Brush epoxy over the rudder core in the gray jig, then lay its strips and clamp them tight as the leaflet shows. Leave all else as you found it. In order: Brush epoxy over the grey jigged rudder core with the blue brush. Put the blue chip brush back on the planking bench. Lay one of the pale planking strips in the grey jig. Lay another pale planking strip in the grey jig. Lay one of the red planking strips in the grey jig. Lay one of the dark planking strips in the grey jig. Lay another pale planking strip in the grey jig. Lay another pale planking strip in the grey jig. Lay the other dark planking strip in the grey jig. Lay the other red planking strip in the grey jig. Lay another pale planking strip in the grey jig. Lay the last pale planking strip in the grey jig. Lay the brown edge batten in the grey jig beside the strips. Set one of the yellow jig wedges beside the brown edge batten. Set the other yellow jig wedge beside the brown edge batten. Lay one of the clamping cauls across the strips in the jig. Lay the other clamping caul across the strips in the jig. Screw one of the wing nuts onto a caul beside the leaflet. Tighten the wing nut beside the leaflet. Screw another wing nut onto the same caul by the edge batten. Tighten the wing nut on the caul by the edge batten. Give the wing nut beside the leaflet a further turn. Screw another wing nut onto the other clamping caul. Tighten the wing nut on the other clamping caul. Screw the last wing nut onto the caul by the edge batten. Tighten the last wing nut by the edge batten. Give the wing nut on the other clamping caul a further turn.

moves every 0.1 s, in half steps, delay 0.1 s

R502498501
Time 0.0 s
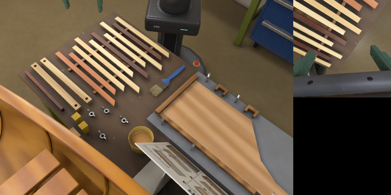C558 R444665444500600500401500513110e512564490

B503504500
B511514500
B521526500
R507500494 B529535500
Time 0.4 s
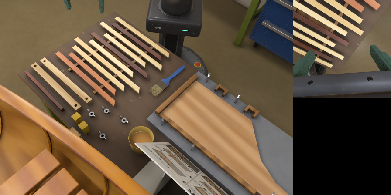C558 R449665440500600500401500513110e518563485

B533539499
B532537499
B525530500
B516519500
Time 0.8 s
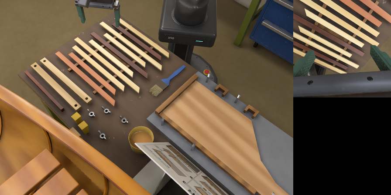C558 R463665423500600500401500513110e531564469

hold
hold
hold
hold
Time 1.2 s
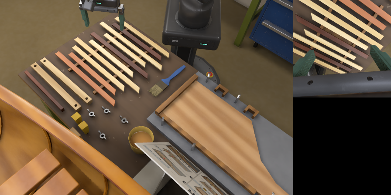C558 R464665423500600500401500513110e533564468

hold
hold
hold
R526498497
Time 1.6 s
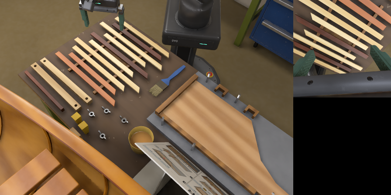C558 R464665422500600500401500513110e533564468

R552498492496504501460
R571498486488512503460
R578498482480520503460
R580498480476524505500
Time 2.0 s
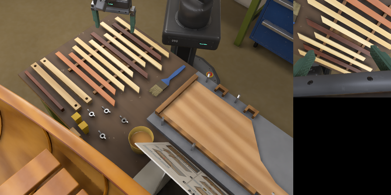C558 R477665419498600492402500522099e542561474

R580498480477526506460
R580498480477526506460
R578498482475524507472
R576498483477524508500
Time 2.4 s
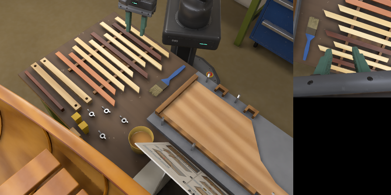C558 R495665415489596476408500540031e553559488

R576498481478526510500
R576498481479526512500
R574500483479524514500
R570504484481522514500
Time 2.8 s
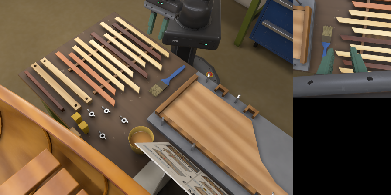C558 R511664411474590465418499557031e557560501

R568510483482522511500
R566516484484520511500
R562522485486516510500
R549522488491508507500
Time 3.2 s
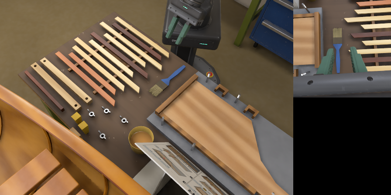C558 R525668408461583460428499569031e553560500

R531518491
R515510496
R506504498499500498500
hold
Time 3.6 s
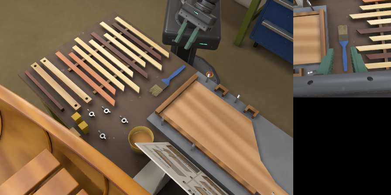C558 R530670407460582459428500570031e553559497

hold
R499502498
R500510500e499510498
R500524500e500524500
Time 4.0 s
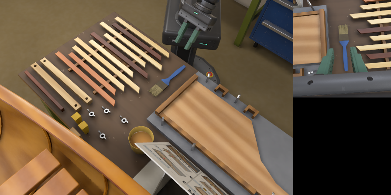C558 R530671407460582459428500570031e553560496

R498536501e500536500
R498546501e502540491
R500550500e503540487
R502544499e500540494
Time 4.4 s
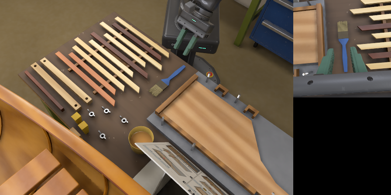C558 R530681407460582459428500570031e553568495

R500540500e500540500
R500538500e500540500
R500536500e501540502
R500536500e501540502
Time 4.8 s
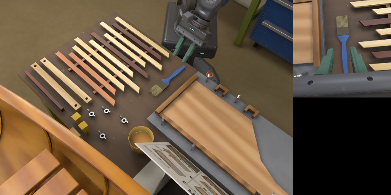C558 R530689407460582459428500570031e553577495

R500538500e500540500
R500540500e499540498
R500540500e499540498
R500538500e500540500
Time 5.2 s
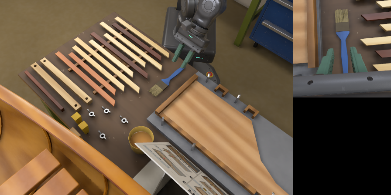C558 R530698407460582459428500570031e553585495

R500536500e501540502
R500530500e498540509
R500520500e497534513
Re498518509
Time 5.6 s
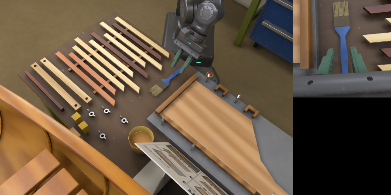C558 R530705407460582459428500570031e553593496

hold
hold
hold
hold
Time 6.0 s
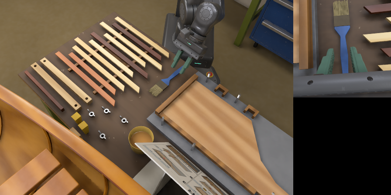C558 R530705407460582459428500570031e553594497

R493514496
R486524494502502501500
R491522496
R498514499500500500500
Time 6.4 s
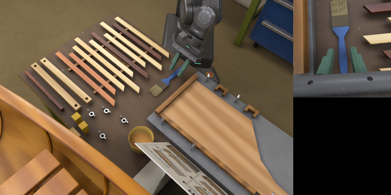C558 R528708406459582460429499570031e554594491

R500510500
R500510500
hold
hold
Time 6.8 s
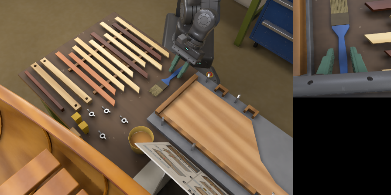C558 R528710406460582460429499570031e554594489

hold
R500500500500500500468
hold
hold
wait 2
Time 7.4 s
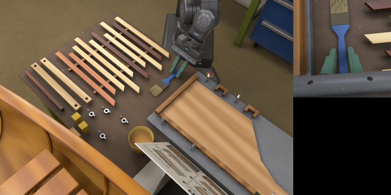C558 R528710406460582460429499570015e554594489

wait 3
R500498500
R500488500e500488500
R500474500e500474500
R500462500e501462502
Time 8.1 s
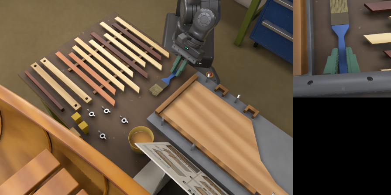C558 R528707406460582460429499570014e554591489

R500452500e498460509
R500448500e499458513
R500456500e499458504
R500460500e500460500
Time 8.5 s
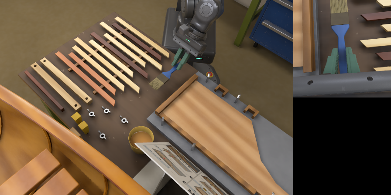C558 R528697406460582460429499570014e554582491

R500460500e500460500
R500458500e500460500
R500458500e500458500
R500460500e499458498
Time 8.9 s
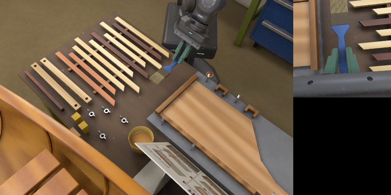C558 R528688406460582460429499570014e554573491

R500460500e500458500
R500458500e500460500
R500458500e500458500
R500460500e501458498
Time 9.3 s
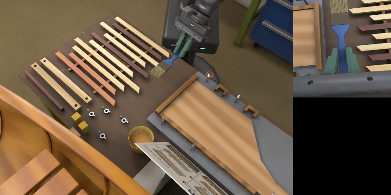C558 R528679406460582460429499570014e554564491

R500466500e500458492
R500474500e502462485
R498486501e501478489
R498496501
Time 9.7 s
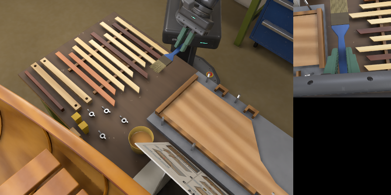C558 R528673406460582460429499570014e554556489

hold
hold
hold
R486486481
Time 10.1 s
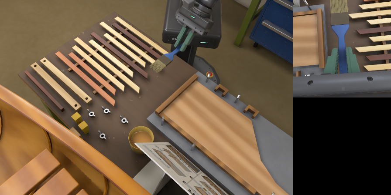C558 R528673406460582460429499570014e554557489

R475474461502496499500
R471476456507484494500
R474482459512470490500
R477484461516464489500
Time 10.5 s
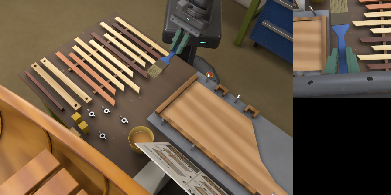C558 R522669398468586459421500561014e554557487

R476488459518462491500
R473494456520460490500
R473496454523456492500
R469496448525452491500
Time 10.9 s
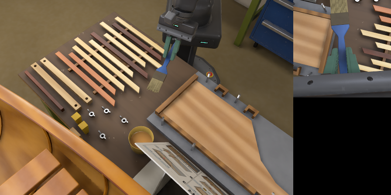C558 R517667388487593466406499535014e552557477

R461498440531442493500
R450502433536436496500
R446502432537434500500
R446500432535432505500
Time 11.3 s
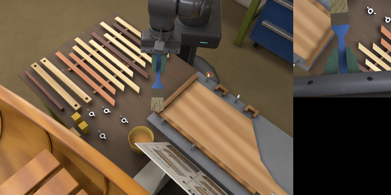C558 R506667374501599489401500489014e544564452

R444498433534432511500
R441498431533434516500
R439498432533434520500
R439498432527438522500
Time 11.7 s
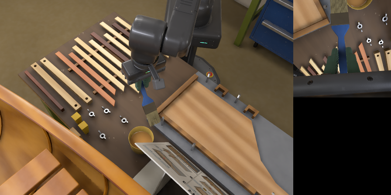C558 R493667359490599514419500442014e537577429

R444496435520450519500
R453496445513466515500
R466498460504484507500
R480498474
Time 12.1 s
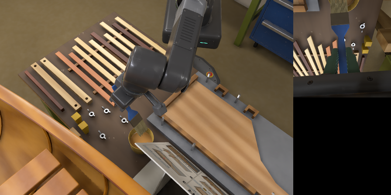C558 R483667346476595520437500422014e535588416

hold
R500498500
hold
hold
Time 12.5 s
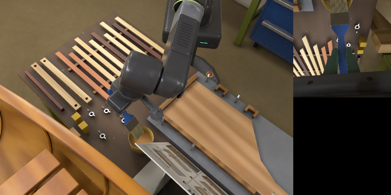C558 R482667345476595519437500422014e534589415

hold
hold
R503496503500498500500
hold
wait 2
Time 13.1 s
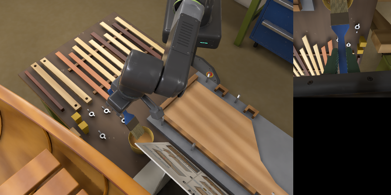C558 R482667345476595519438500422014e534589415

R507516496501500502500
R514534492
R516544491502500501500
R514544492
R509544495501500502500
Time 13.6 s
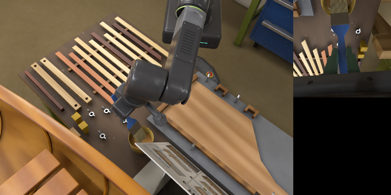C558 R485675343475595520438500422014e535592411

R506540498
R504526501
R502508501
hold
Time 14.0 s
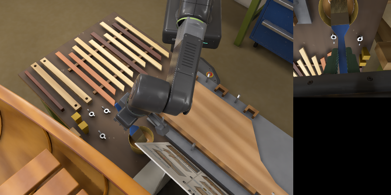C558 R486682342474594521438500422014e536594410

R501494502
R499478502
R499460502
R495452505
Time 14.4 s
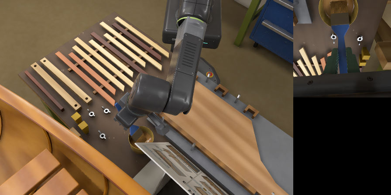C558 R485679342474594520438500422014e536593411

R494454508
R493456510
R493458510
R494474508
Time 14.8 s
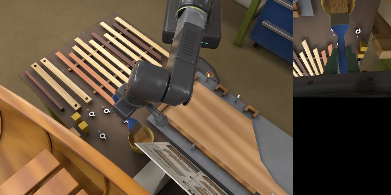C558 R484669344474595520438500422014e535590414

hold
R501498502
hold
hold
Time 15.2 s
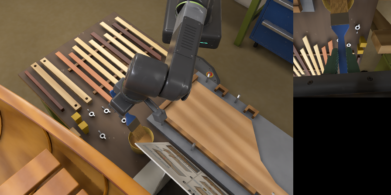C558 R483667344474594520438500422014e535590414

R517490522498502499500
R531482545
R549482570497504497500
R561494583496506495500
